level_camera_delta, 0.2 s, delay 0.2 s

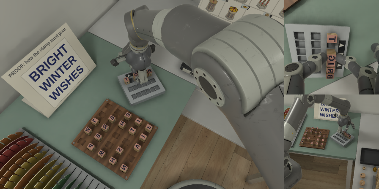R 7 699 490, -3 100 6, -43 -7 90, 17, tips 0 -21 175, 30 94 176, 0 19 177, -30 94 176. Camera 749, 4 87 49, 100 -5 0

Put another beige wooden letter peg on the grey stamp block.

R500501500500500500499t500498500i500500500m500500500r500500500
